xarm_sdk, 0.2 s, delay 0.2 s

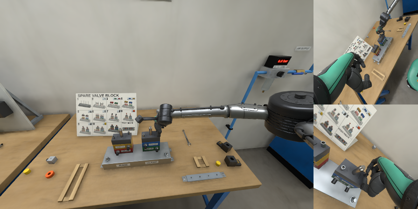R 543 -70 158, -2 -1 -100, 100 2 -2, 6, tips 19 33 106, 18 64 108, 7 43 65, -9 40 58, -22 41 53. L 270 328 446, 0 0 -100, -86 51 0, 12, tips 17 -28 106, 17 -67 108, 6 -44 74, -10 -40 66, -21 -39 59. Base. Camera 114 -11 601, 85 -10 -52, -11 -99 1
right.set_servo_cartesian([542.9, -69.7, 158.5, -179.1, 0.8, 91.2])
right.set_gripper_position(51)
right.move_thumb(18.6, 32.6, 106.0)
right.move_index(17.6, 63.6, 107.7)
right.move_middle(6.6, 43.1, 65.3)
right.move_ring(-9.2, 40.3, 58.2)
right.move_little(-21.7, 40.9, 52.8)
left.set_servo_cartesian([270.1, 327.7, 446.3, -180.0, -0.1, -120.4])
left.set_gripper_position(108)
left.move_thumb(17.2, -27.9, 106.2)
left.move_index(17.2, -66.6, 108.0)
left.move_middle(6.3, -43.5, 74.0)
left.move_ring(-9.8, -40.2, 65.7)
left.move_little(-21.0, -38.7, 59.3)
base.move(0.0, 0.0, 0.0)

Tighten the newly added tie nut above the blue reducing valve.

right.set_servo_cartesian([543.9, -67.7, 159.2, -179.2, 0.0, 132.3])
right.set_gripper_position(6)
right.move_thumb(18.0, 35.0, 106.2)
right.move_index(18.6, 58.6, 107.7)
right.move_middle(6.6, 43.1, 74.3)
right.move_ring(-10.2, 40.3, 66.2)
right.move_little(-20.7, 38.9, 59.8)
left.set_servo_cartesian([270.4, 328.5, 446.2, -180.0, -0.1, -120.4])
left.set_gripper_position(109)
left.move_thumb(17.1, -27.8, 106.2)
left.move_index(17.1, -66.3, 108.0)
left.move_middle(6.0, -43.7, 74.6)
left.move_ring(-10.0, -40.0, 65.3)
left.move_little(-20.7, -38.8, 59.3)
base.move(0.1, 0.1, 0.0)
